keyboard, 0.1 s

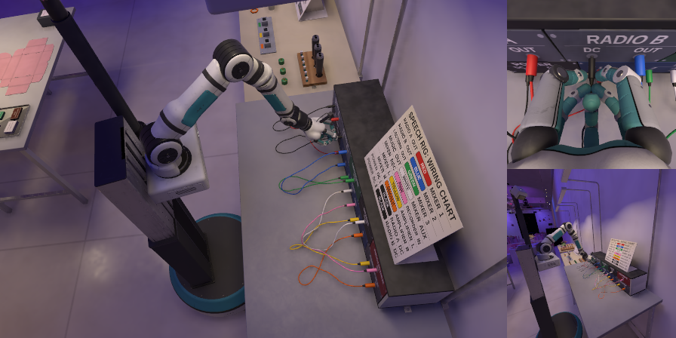R 175 1249 924, 67 74 4, -56 54 -63, 19, tips 0 -24 147, 23 -8 147, 5 5 143, 12 -17 93, -7 -4 143. Base. Camera 2225, -11 84 53, 99 13 0

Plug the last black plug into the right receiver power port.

> d3 r1 x2
